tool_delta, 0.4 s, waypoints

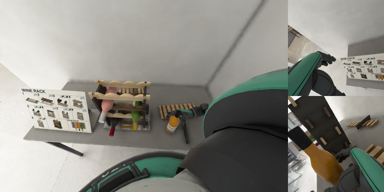R 194 627 295, -63 37 -68, -73 0 68, 80, tips 15 -1 125, 24 94 125, 6 94 125, -10 40 66, -21 39 60. L -535 93 192, 0 100 0, 45 0 -89, 96, tips 15 12 123, 21 -106 124, 4 -106 125, -13 -107 122, -28 -104 102. Base. Head -27 50. Camera 720, 0 77 64, 100 0 0

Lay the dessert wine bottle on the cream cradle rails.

R500500499500500498487t500506500i500492500m500492500r500500500l500500500 L500499500500500500500 B500500500 E501500
